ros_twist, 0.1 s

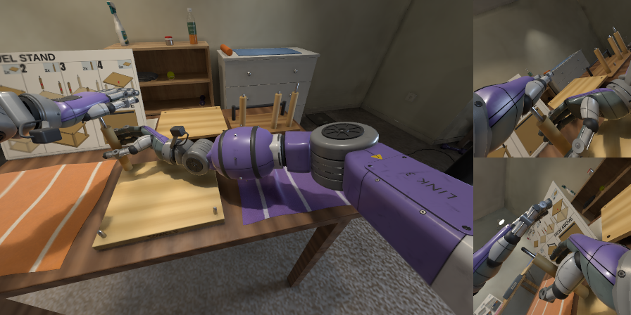R 625 211 103, -17 99 -1, 98 17 5, 62, tips 15 8 124, 21 85 125, 4 85 125, -13 86 122. L 650 185 129, 42 -20 -88, -80 37 -47, 29, tips 56 -104 74, 27 -143 97, 5 -153 102, -17 -145 98. Base. Head -12 40. Camera 227 -18 349, 75 -16 -64, -21 -98 0

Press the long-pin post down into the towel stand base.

right_twist: {linear: {x: 0.000, y: 0.000, z: 0.000}, angular: {x: 0.00, y: 0.00, z: 0.00}}
right_gripper: {position: 0.063}
right_thumb: {thumb_x: 0.000, thumb_y: 0.000, thumb_z: 0.000}
right_index: {index_x: 0.000, index_y: 0.000, index_z: 0.000}
right_middle: {middle_x: 0.000, middle_y: 0.000, middle_z: 0.000}
right_ring: {ring_x: 0.000, ring_y: 0.000, ring_z: 0.000}
left_twist: {linear: {x: -0.001, y: 0.000, z: -0.005}, angular: {x: 0.00, y: 0.00, z: 0.00}}
left_gripper: {position: 0.029}
left_thumb: {thumb_x: 0.000, thumb_y: 0.000, thumb_z: 0.000}
left_index: {index_x: 0.000, index_y: 0.000, index_z: 0.000}
left_middle: {middle_x: 0.000, middle_y: 0.000, middle_z: 0.000}
left_ring: {ring_x: 0.000, ring_y: 0.000, ring_z: 0.000}
cmd_vel: {linear: {x: 0.000, y: 0.000}, angular: {z: 0.00}}
head: {pan: 0.00, tilt: 0.00}
